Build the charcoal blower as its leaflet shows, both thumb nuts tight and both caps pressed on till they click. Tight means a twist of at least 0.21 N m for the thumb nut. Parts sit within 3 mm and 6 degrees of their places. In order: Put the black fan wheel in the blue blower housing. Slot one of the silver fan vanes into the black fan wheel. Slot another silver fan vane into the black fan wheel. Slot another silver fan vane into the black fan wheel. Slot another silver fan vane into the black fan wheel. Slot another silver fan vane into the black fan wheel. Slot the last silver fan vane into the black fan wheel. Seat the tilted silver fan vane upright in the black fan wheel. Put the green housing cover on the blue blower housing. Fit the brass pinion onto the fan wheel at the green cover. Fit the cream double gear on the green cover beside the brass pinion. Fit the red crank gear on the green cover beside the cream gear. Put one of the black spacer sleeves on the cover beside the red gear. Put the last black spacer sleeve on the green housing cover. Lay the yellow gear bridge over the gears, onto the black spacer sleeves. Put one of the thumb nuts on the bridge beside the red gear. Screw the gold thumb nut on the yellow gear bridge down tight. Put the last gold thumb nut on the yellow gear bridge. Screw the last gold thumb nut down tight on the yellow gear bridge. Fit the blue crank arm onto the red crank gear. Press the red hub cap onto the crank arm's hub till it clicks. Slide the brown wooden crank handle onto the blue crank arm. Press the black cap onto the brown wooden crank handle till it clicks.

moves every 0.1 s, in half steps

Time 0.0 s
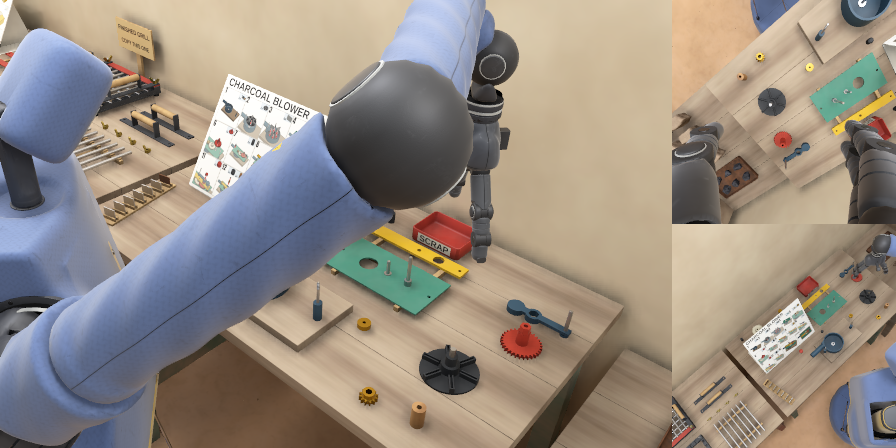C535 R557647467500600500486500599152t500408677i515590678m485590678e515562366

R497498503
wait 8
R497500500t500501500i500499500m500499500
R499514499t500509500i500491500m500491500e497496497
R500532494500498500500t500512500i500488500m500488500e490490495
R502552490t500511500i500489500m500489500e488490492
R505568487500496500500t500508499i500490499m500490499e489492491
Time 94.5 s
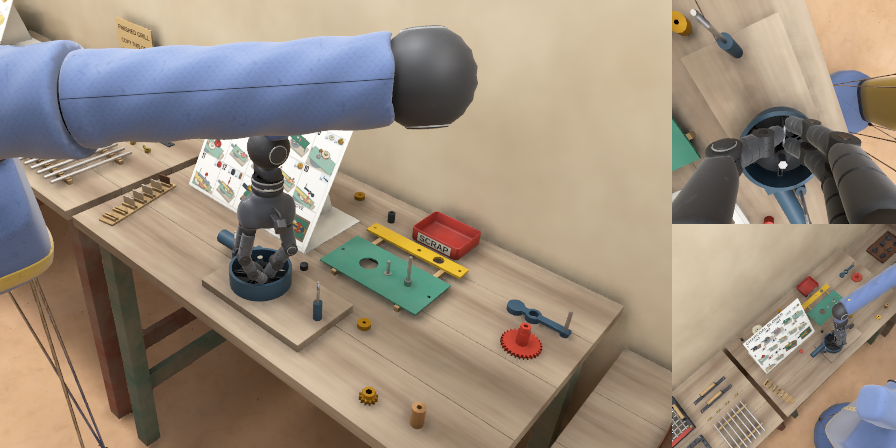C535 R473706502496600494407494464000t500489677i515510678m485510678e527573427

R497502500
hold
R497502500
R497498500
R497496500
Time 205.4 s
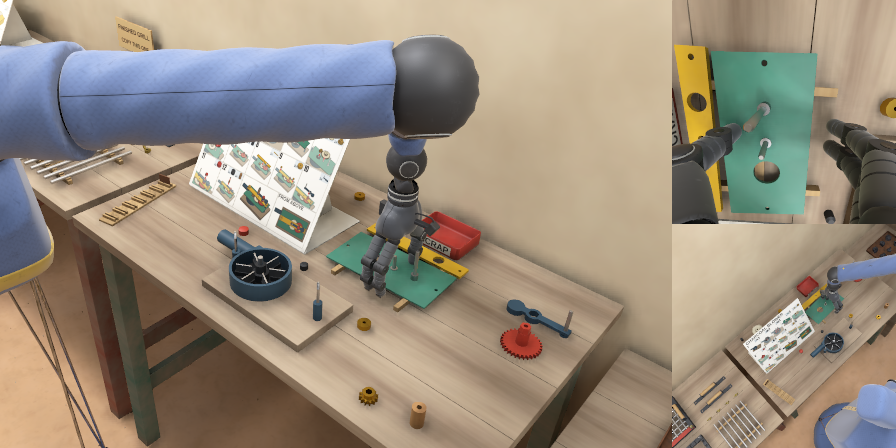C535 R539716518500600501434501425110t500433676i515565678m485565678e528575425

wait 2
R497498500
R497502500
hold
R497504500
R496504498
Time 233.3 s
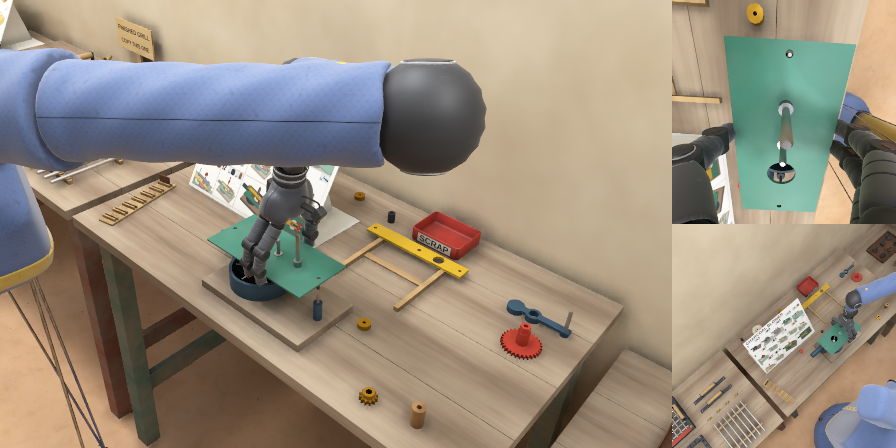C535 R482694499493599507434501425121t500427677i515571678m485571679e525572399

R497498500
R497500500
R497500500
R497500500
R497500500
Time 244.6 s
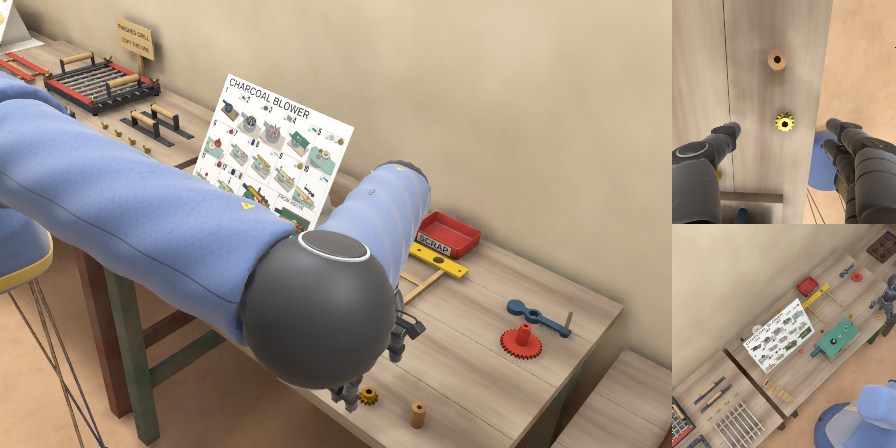C535 R523709439500600500434500425128t500423680i515573682m485573682e499586341

Ri500518496m500517496
Rt500495498
Rt500497499i500502499m500502499
Rt500503499i500496500m500497500
R497500500t500511500i500488500m500488500
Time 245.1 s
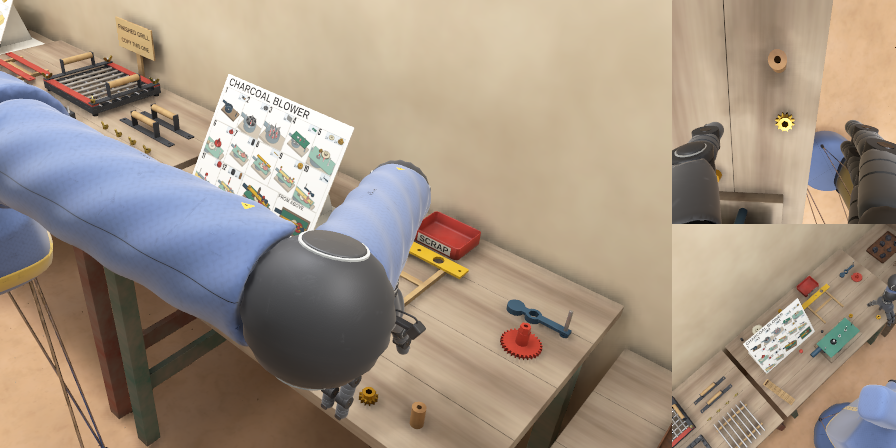C535 R523709439500600500434500425152t500409677i515589678m485589678e499586341

R497504500500498500500i500488500
R497508500500496500500t500510499i500490499m500490499
R497510500500494500500t500507499i500489499m500490499
R497512500500494500500t500506500i500489500m500489500
R497514500500494500500t500506500i500488500m500488500
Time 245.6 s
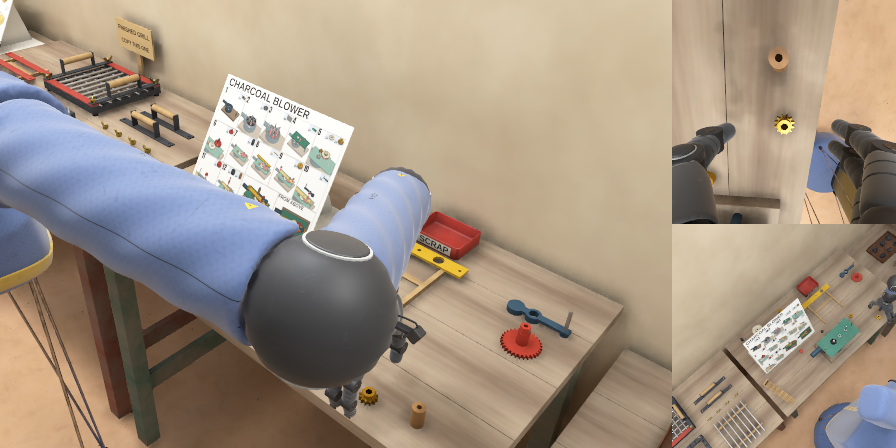C535 R523712439500600500437500423123t500425677i515570678m485570678e500587342

R497516500t500507500i500487500m500488500
R499514499500496500500t500508500i500488500m500488500
R497512500t500508500i500488500m500488500
R497510500t500508500i500488500m500488500
R497506500t500509500i500488496m500488497
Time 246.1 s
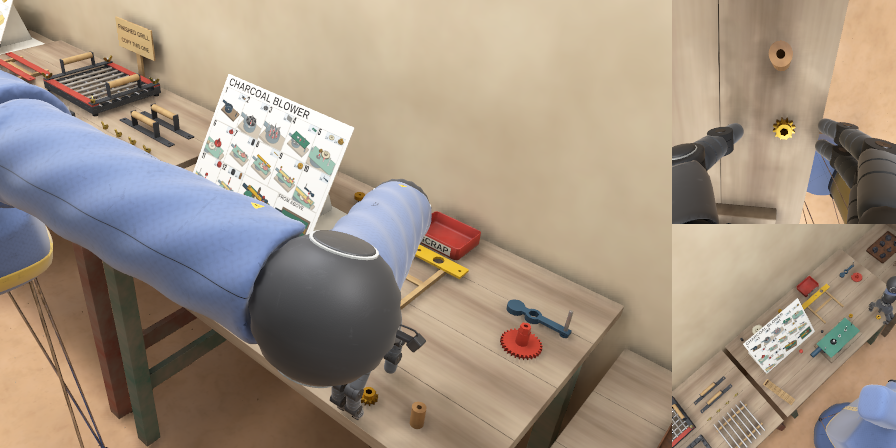C535 R523717439500600500439500421094t500436677i515552678m485553678e501587343

R497502500t500509500i500488491m500488491
R497500500t500510500i500487484m500487485
Rt500510499i500488486m500488485
Rt500510496i500497492m500496492
Rt500512490i500497497m500497496
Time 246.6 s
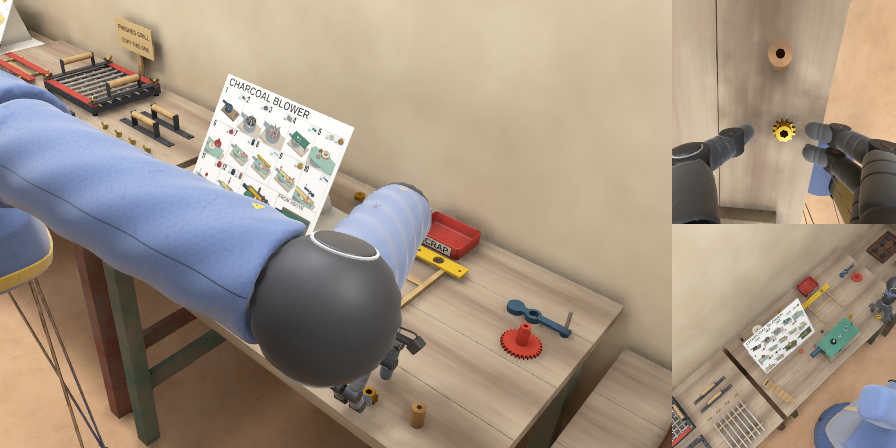C535 R523717439500600500439500421060t500451676i515533661m485533661e501588343

Rt500512485m500498499
Rt500512486
Rt500506497i500498499m500498499
Rt500497503i500499500m500499500
Rt500499498
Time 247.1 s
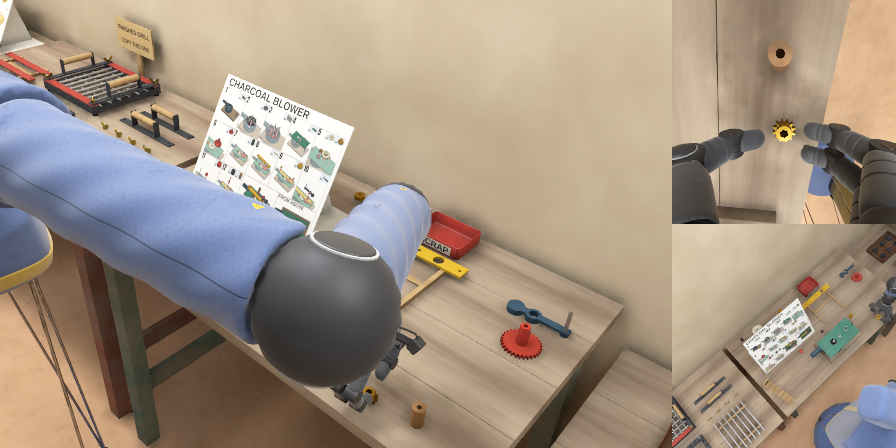C535 R523717439500600500439500421045t500464663i515532660m485531660e501588343

Rt500502495
R497498500t500502497i500499499m500499499
R497502500t500502499i500500499m500501500
R497506500i500498499m500498499
R497508500t500504498i500496499m500496499
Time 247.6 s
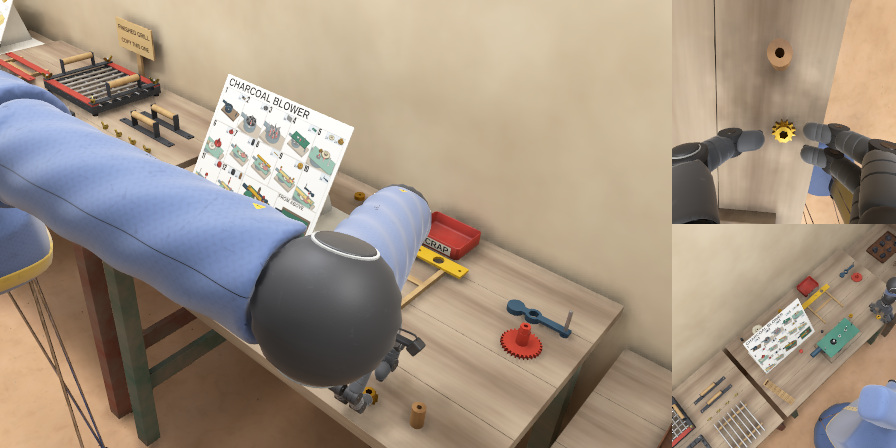C535 R523718439500600500439500421043t500466659i515531659m485531660e501588343

R499508501t500508496i500494498m500494498
R499508501t500500499i500502501m500502501
R497508500t500498501
R496508498
R497508500
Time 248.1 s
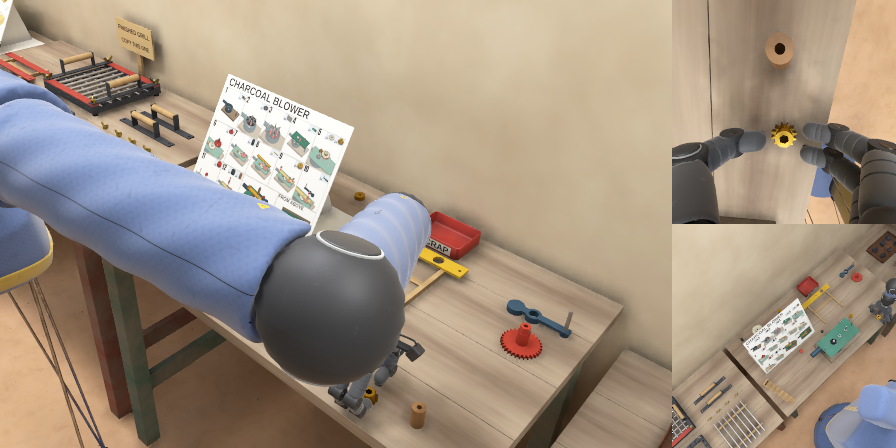C535 R523721439500600500439500421041t500468658i515531660m485531660e501588344

R497506500
R497504500e496512496
Re493514493
R496500501
R497500503
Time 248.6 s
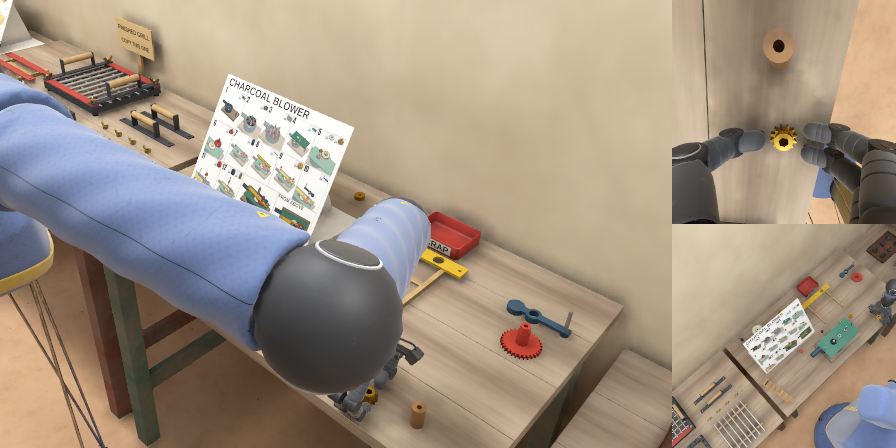C535 R523723439500600500439500421042t500467659i515531660m485531660e501590344

R499502501
hold
R497500500
R497500500
R497500500
